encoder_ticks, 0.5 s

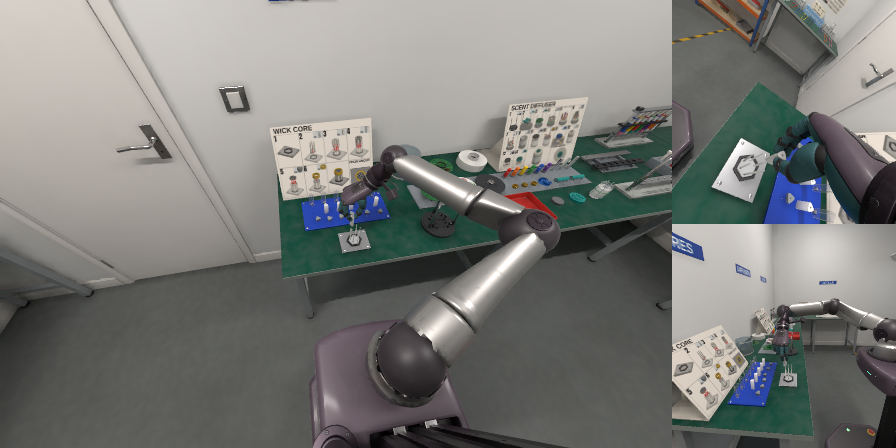R joints 60 76 90 93 -45 70 -62, 508 10 920, -2 -2 -100, 1 100 -2, 5, tips 16 35 124, 24 54 125, 6 56 125, -10 42 59, -22 40 54. Torso joints 638. Base. Head -9 52. Camera 17 141 1517, 61 -9 -79, -15 -99 0
2727,2917,3069,3110,1539,2849,1348,5,16,35,124,24,54,125,6,56,125,-10,42,59,-22,40,54,638,0,0,2048,1950,2636

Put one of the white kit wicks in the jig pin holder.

2721,2929,3067,3101,1539,2866,1315,0,15,40,123,23,52,125,6,54,124,-11,42,59,-21,40,55,638,0,0,2048,1951,2635
